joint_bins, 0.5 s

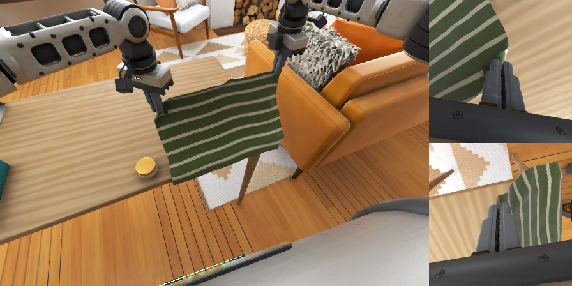R joints 89 45 -95 59 -88 85 -82, 558 -366 185, 0 0 -100, -99 -11 0, 2. L joints 86 10 -91 68 88 -87 -161, 514 18 175, -1 0 -100, 63 78 -1, 2. Torso joints 448. Base. Head -17 54. Camera 110 -21 530, 56 -17 -81, -29 -96 0

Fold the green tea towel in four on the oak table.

128 127 128 127 128 128 128 1 128 128 128 126 128 128 127 0 128 128 128 128 128 128
